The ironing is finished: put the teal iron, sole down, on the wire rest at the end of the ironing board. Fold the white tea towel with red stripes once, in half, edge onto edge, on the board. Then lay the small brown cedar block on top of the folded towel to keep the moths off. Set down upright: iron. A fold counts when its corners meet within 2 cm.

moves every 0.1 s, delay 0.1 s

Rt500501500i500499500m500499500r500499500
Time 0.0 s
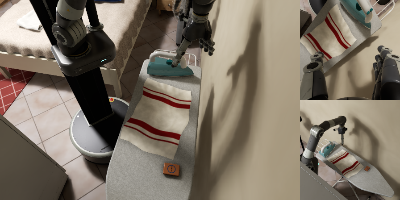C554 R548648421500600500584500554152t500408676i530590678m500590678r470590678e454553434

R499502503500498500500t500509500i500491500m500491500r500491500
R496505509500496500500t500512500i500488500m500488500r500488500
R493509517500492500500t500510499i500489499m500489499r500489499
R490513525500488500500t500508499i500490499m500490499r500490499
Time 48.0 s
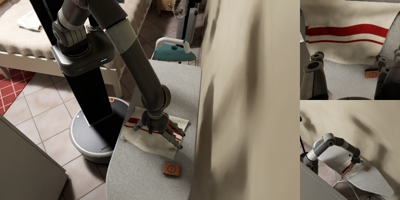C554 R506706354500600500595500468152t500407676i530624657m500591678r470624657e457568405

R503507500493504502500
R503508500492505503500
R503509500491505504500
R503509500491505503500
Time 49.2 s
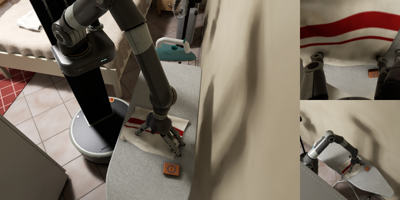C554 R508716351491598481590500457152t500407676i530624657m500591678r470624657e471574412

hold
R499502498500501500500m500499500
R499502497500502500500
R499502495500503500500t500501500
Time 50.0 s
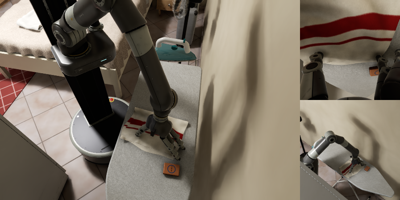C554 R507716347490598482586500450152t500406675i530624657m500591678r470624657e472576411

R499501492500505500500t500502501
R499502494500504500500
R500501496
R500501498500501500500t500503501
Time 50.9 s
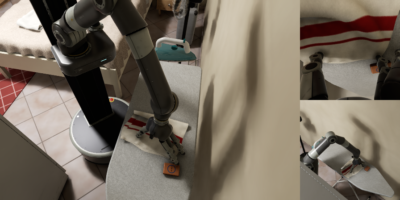C554 R507716345489598483583500445152t500408676i530624657m500590678r470624657e472577410

R497485501500499500500t500501501
R493484504500497500500t500499500m500501500
R488487506500493500500m500502500
R483492509500489501500
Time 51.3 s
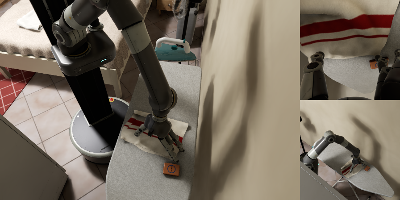C554 R504710346490598482587499450152t500408676i530624657m500590678r470624657e467571412

R479495511500488501500
R478496512500487500500
R481497510501489500500
R485498507501492500500
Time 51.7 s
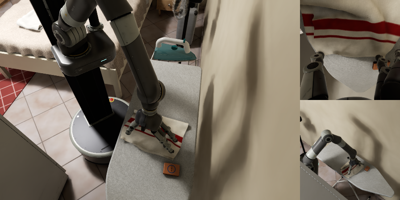C554 R495708351493598480594500467152t500408676i530624657m500591678r470624657e460564414

R491499504500495500500
hold
R500499501
hold
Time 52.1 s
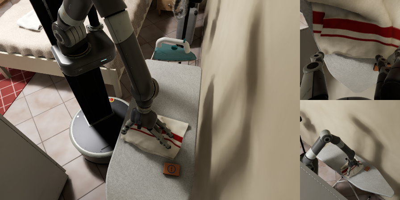C554 R493708352495598480596499471152t500408676i530624657m500591678r470624657e458563414

hold
R499503499503500500500
R499505498505500499500
R498507497506500498500
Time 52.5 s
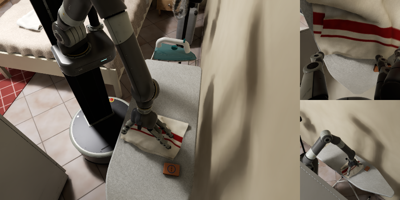C554 R493709352495598483596500471152t500408676i530624657m500591678r470624657e457564411

R498507498507500498500
R498507498507500498500
R499507498507500497500
R499507498506500498500
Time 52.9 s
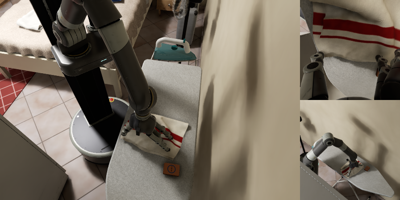C554 R493712351498600494596500472152t500408676i530624657m500591678r470624657e453566403

R498507498504500499500
R499506497503500499500
R498507497503500499500
R498507498502500499500
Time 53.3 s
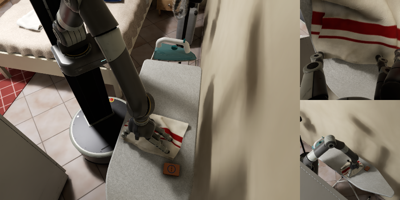C554 R492715350499600499596500472152t500408676i530624657m500591678r470624657e452569398

R499506499
R500503500
Rt500499500
hold
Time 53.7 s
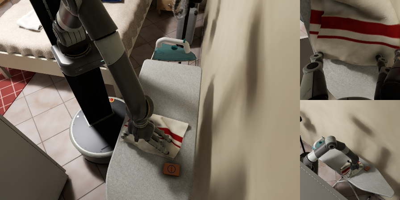C554 R492716350500600500596500472152t500407676i530624657m500591678r470624657e452570397

hold
R500502501
R500502501500501500500
R500502502
R500500502500501499500m500499500
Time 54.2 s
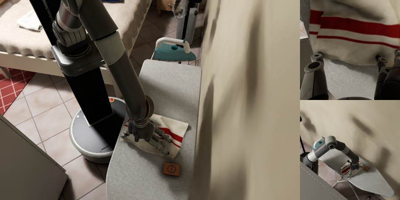C554 R492716350500600500596500471152t500406676i530624657m500591678r470624657e452570397

R500493502t500501500
R501484503
R505478511m500501500
R511478521
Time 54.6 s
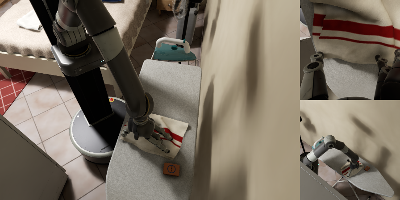C554 R493710353501600500596499470152t500408676i530624657m500590678r470624657e450566401

R518483532
R523488541
R523493546
R523497547
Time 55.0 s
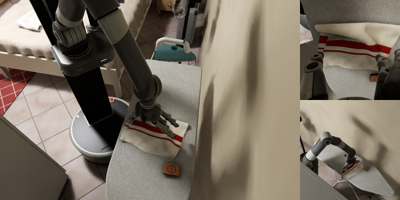C554 R501705367501600499596499470152t500407676i530624657m500591678r470624657e451561409

R522500546
R519504542
R512513527
R504521510
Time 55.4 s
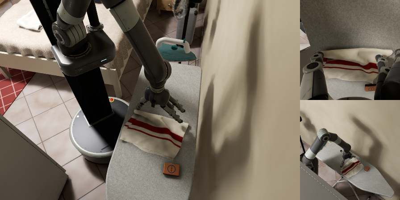C554 R510706386500600499596499470152t500407676i530624657m500591678r470624657e456559419

R498517495501500500500
R496507486
R494502484
R494503485
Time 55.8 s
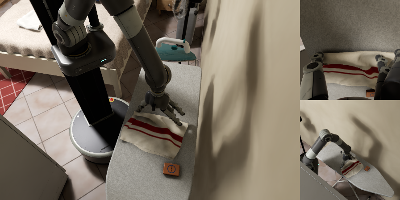C554 R509712382500600500595500470152t500407676i530624657m500591678r470624657e459563415

R496504487
R497505490
R497506492
R497507493
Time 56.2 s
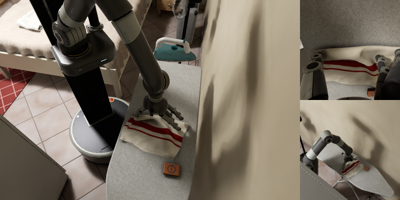C554 R507714378500600500595500470152t500407676i530624657m500591678r470624657e459565411

R498504495
hold
hold
hold
